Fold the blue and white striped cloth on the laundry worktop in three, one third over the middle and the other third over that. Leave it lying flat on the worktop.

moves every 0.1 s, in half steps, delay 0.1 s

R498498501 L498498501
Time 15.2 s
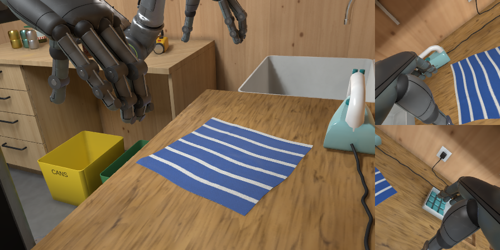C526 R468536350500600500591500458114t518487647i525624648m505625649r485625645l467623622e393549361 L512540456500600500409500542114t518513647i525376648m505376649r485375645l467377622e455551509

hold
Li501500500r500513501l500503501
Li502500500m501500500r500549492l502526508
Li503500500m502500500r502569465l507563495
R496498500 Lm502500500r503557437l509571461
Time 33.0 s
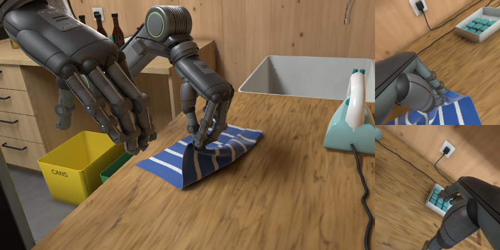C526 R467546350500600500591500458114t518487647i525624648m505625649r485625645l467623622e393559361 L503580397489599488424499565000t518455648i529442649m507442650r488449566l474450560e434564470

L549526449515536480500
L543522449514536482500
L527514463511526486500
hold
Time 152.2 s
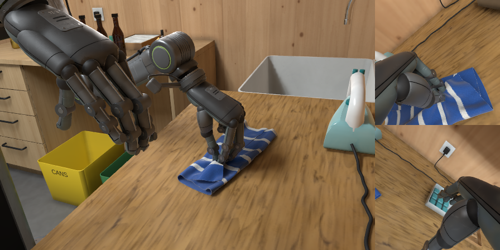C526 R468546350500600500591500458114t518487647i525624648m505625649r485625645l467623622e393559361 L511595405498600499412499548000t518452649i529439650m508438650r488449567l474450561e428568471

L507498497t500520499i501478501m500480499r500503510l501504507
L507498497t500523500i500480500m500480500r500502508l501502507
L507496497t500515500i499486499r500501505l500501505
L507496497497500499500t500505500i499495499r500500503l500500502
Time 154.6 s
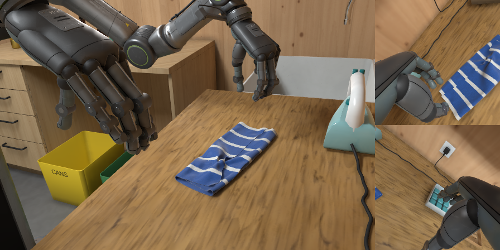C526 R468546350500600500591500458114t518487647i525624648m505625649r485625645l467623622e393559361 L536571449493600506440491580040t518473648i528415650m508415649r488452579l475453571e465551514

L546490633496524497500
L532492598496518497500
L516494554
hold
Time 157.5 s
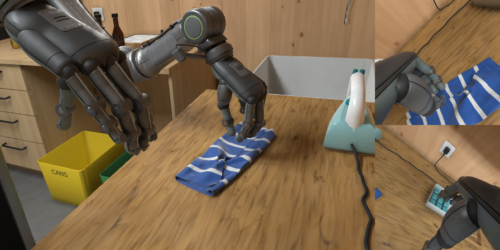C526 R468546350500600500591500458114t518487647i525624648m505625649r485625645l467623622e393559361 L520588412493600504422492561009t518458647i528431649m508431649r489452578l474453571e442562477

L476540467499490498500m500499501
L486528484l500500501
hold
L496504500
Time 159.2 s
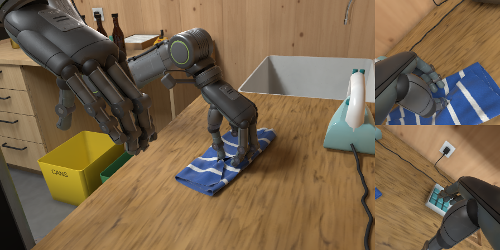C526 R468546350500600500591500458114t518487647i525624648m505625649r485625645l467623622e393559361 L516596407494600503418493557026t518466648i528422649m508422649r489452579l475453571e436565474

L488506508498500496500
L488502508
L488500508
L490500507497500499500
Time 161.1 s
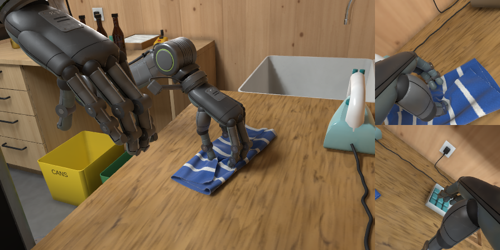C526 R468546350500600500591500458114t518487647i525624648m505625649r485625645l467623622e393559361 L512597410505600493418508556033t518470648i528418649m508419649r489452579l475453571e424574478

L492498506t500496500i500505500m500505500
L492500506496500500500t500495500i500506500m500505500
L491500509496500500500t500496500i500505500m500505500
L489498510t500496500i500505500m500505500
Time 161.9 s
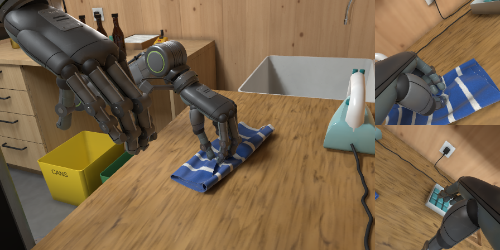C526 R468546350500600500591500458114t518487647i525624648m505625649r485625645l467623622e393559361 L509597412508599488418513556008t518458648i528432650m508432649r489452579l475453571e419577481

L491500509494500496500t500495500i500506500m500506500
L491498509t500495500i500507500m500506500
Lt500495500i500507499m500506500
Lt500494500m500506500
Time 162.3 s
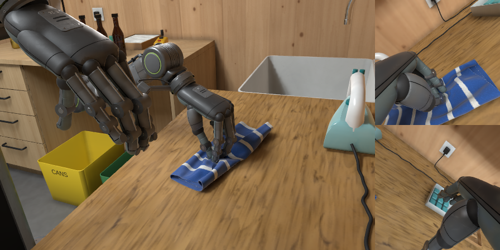C526 R468546350500600500591500458114t518487647i525624648m505625649r485625645l467623622e393559361 L508597413510598486418517556000t518453648i529439650m508439650r489452579l475453571e417578482

L496500502t500493499m500504499
Lt500495498i499503499
Lt501492497i498505498m499505497r500500498l500500499
Lt501488496i498506498m499506497r500500496l501500497
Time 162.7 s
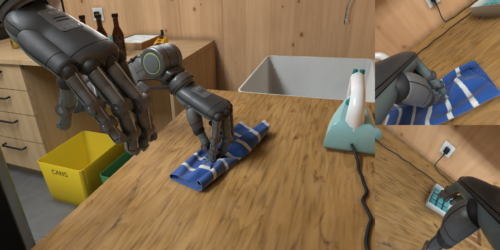C526 R468546350500600500591500458114t518487647i525624648m505625649r485625645l467623622e393559361 L508597413510598486418517555000t518450648i529442649m508441650r489452579l475453571e417578482

Lt501487496i498506498m499506497
Lt501488496r500500496l501499497
Lr500500497l501499497
Lr499500497
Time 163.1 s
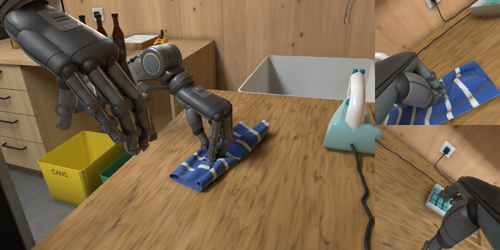C526 R468546350500600500591500458114t518487647i525624648m505625649r485625645l467623622e393559361 L508597413510598486418517555000t518449648i529443649m507442650r489452574l475453567e417578482

Lt501489496i498505498l500500498
Lt501499498i500496501m500496499r499500500l500500501
L500498500501500502500t500515500i501482502m501482500r500499504l500501503
L504498498504500503500t501523500i500472501m501476501r500500505l501502504
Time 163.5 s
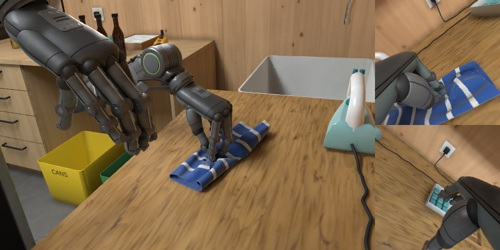C526 R468546350500600500591500458114t518487647i525624648m505625649r485625645l467623622e393559361 L508597413510598486418516556000t518452647i529438650m508436649r488452573l475453566e417578482

L505496497504500503500t500523501i501474499m500482500r500500505
L507498497506500504500t500515500i499484499m499487500l500500502
L507498497506500504500t500510499i499495499
L506498495506500504500t500507500i499499500m500496500l500499501
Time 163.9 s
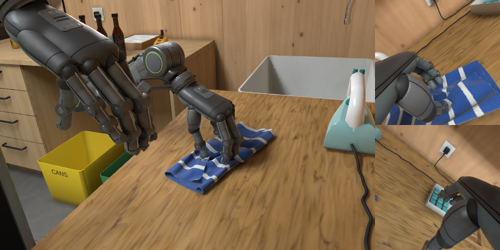C526 R468546350500600500591500458114t518487647i525624648m505625649r485625645l467623622e393559361 L509597412508599489418513556043t518474648i528413649m507414650r488452578l475454570e420577481

L506498495504500505500t500506500
L506498495504500505500
L506498495504500505500t500502500
L508498494504500505500t500500501
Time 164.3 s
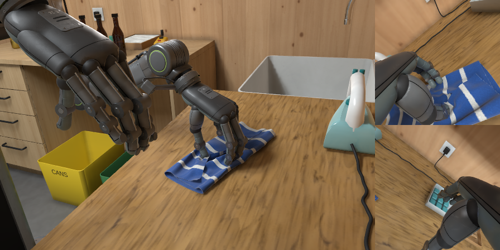C526 R468546350500600500591500458114t518487647i525624648m505625649r485625645l467623622e393559361 L510597411505599491418509556049t518480648i528413649m508413649r488452578l475453570e423575479

L506498495504500503500t500496500i500502499m500502499
L506498495504500503500t501491499i500504499m500504499r500499497l500500498
L506498495503500501500t501488498i500505499m500505498r500500496l501500497
L506496495503500501500t500492499m500504499
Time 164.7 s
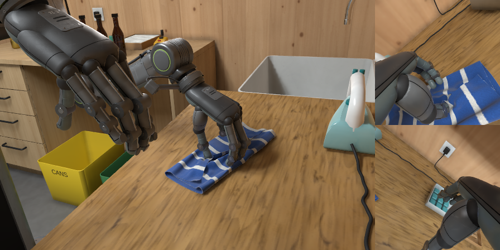C526 R468546350500600500591500458114t518487647i525624648m505625649r485625645l467623622e393559361 L511597410503600494418506556037t519472647i528417648m508417648r488452576l475453569e425573478

L507496497503500501500t500497500m500502500r500500497l501499497
L505498497t499501501i500501501r500500497l501499497
L504498498502500499500t500502501r500499497l500499497
Lm500501501
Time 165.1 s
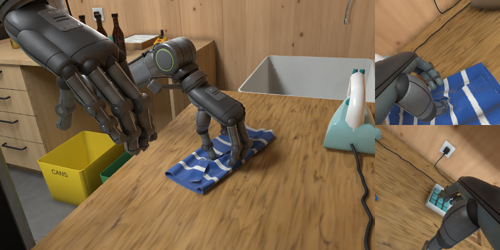C526 R468546350500600500591500458114t518487647i525624648m505625649r485625645l467623622e393559361 L512597409503600495418505556033t518470647i528418649m508419648r488452572l475452565e427572478

Lt500501500i500501500r500499500l500500501
Li500501500r500500502l500501502
Li500501500m500501500r500500503l500501503
hold
Lr500500502l501500502
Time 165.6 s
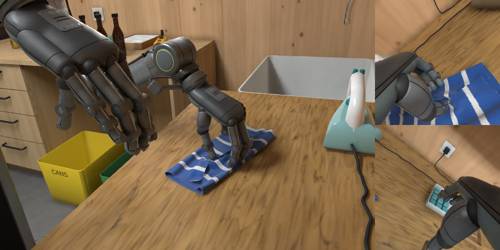C526 R468546350500600500591500458114t518487647i525624648m505625649r485625645l467623622e393559361 L513597409503600495418505557033t518471647i528420649m508420649r488452575l474453567e427572477

L498494501501500502500
L502482499504500505500t500501500i500499500m500499500r500500502l500500502
L509470500506502508500t500502500i500497500m500496500r500500502l500500502
L518458509510502513500i500496500m500495500r500500502l500500502
L525454526511504515500t500502500r500500502
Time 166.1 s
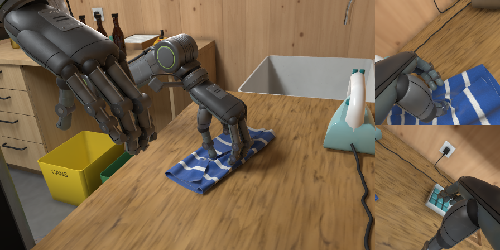C526 R468546350500600500591500458114t518487647i525624648m505625649r485625645l467623622e393559361 L513595409500600497418502557036t518472648i528418649m508418649r489452577l474453570e431569477

L535452548514506516500
L540458563512506516500
L542464571511506515500
L535476565508506512500
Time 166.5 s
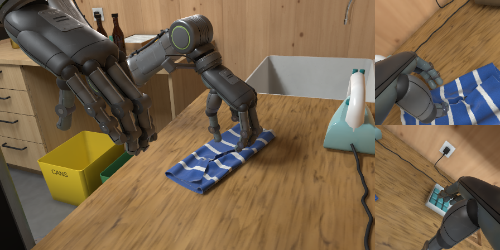C526 R468546350500600500591500458114t518487647i525624648m505625649r485625645l467623622e393559361 L519588416492600505420491559040t518473647i528416649m508415649r489452578l475453571e444563481

L524484546
hold
hold
hold
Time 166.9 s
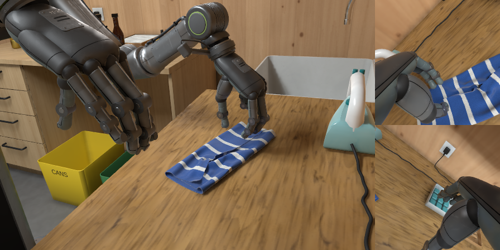C526 R468546350500600500591500458114t518487647i525624648m505625649r485625645l467623622e393559361 L522586423488599507422486560040t518473647i528416649m508415649r489452579l475453571e448561485

hold
hold
L461508502501500506500
L428518501502498514500
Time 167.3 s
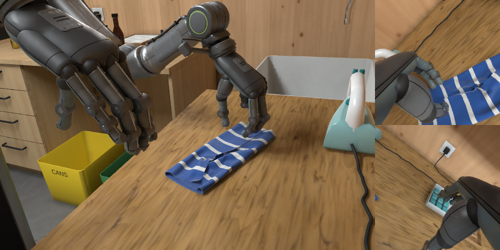C526 R468546350500600500591500458114t518487647i525624648m505625649r485625645l467623622e393559361 L522586424487599508422485560040t518473647i528416649m508415649r489452579l475453571e448561485

L411528499504496518500
L419530500505496520500
L437532498503498516500
L455534499
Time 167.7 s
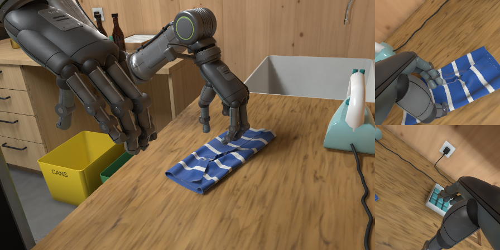C526 R468546350500600500591500458114t518487647i525624648m505625649r485625645l467623622e393559361 L508590423478597509422477559040t518473647i528416649m508415649r489452579l475453571e441566484

L473532499
L487526500
L500516496
L509508491
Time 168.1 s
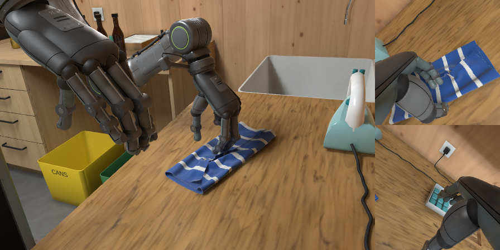C526 R468546350500600500591500458114t518487647i525624648m505625649r485625645l467623622e393559361 L505595423476597509423475559040t518473647i528416649m508415649r489452579l475453571e438568483

L514500487
L516498486
L516498486
L514498487
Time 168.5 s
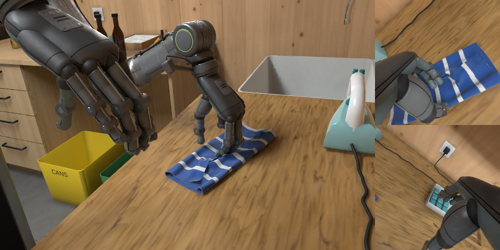C526 R468546350500600500591500458114t518487647i525624648m505625649r485625645l467623622e393559361 L508596421476596510423475559040t518473647i528416649m508415649r489452579l475453571e440566482

L509498491
hold
hold
hold
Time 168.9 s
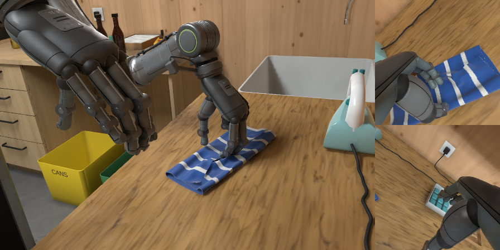C526 R468546350500600500591500458114t518487647i525624648m505625649r485625645l467623622e393559361 L509596419476597510423475559040t518473647i528416649m508415649r489452579l475453571e441565481

L503498496
L509498491
L512498488
L514498487
L514498487
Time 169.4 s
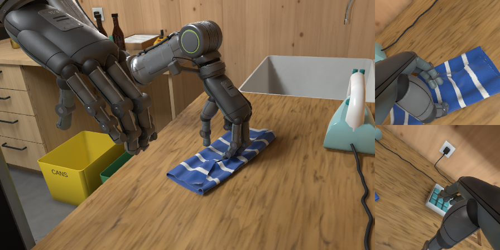C526 R468546350500600500591500458114t518487647i525624648m505625649r485625645l467623622e393559361 L511596418476597510423475559040t518473647i528416649m508415649r489452579l475453571e443563480

L515496489
L509498491
L505496496
hold
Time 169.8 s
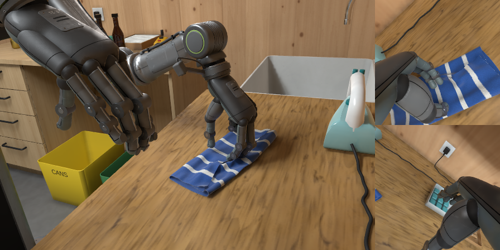C526 R468546350500600500591500458114t518487647i525624648m505625649r485625645l467623622e393559361 L513596416476597510423475559040t518473647i528416649m508415649r489452579l475453571e444561479

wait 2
L501482502
L505466506499500498500
L520450524497504495500
L534446548496508491500
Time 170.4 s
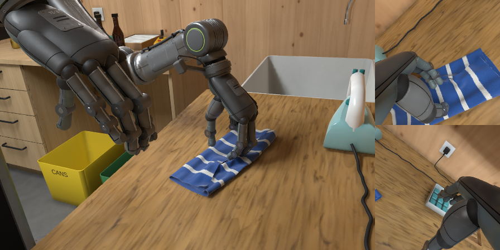C526 R468546350500600500591500458114t518487647i525624648m505625649r485625645l467623622e393559361 L514593416476597509423476559040t518473647i528416649m508415649r489452579l475453571e446560479

L550450574495512489500
L561456593494512487500
L563466603495512489500
L559474598495510489500
